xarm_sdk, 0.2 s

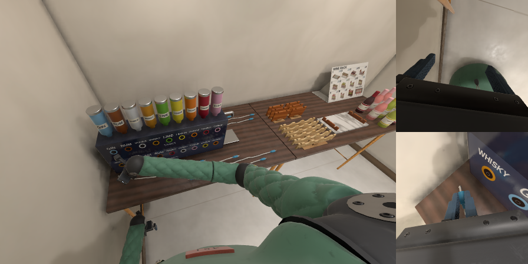R 620 257 868, 31 56 -77, 87 -49 0, 12. L 440 243 429, 0 0 -100, 0 -100 0, 110. Base. Camera 137 -21 1616, 66 -19 -72, -28 -96 0
right.set_servo_cartesian([620.4, 256.8, 867.7, -179.6, -39.9, 60.1])
right.set_gripper_position(95)
left.set_servo_cartesian([439.6, 242.8, 428.6, 180.0, 0.1, 0.0])
left.set_gripper_position(850)
base.move(0.0, 0.0, 0.0)

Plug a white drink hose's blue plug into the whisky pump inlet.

right.set_servo_cartesian([619.6, 259.6, 872.1, -180.2, -40.0, 52.0])
right.set_gripper_position(2)
left.set_servo_cartesian([439.7, 242.7, 428.5, 180.1, 0.1, 0.0])
